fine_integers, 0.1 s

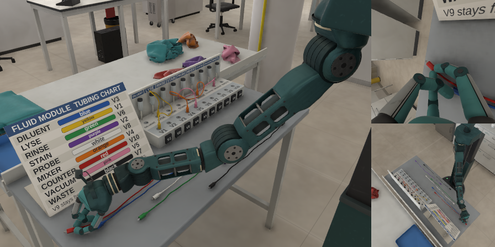R 456 587 909, 23 60 -77, -28 -72 -64, 17, tips 0 30 107, 10 6 150, -8 4 150. Base. Camera -168 782 1625, 59 -60 -54, -72 -69 0
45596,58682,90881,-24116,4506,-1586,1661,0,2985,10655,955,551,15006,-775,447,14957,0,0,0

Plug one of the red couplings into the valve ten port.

45589,58321,93463,-24100,4523,-1583,0,0,2984,10558,88,163,14550,371,-121,14294,1,0,1
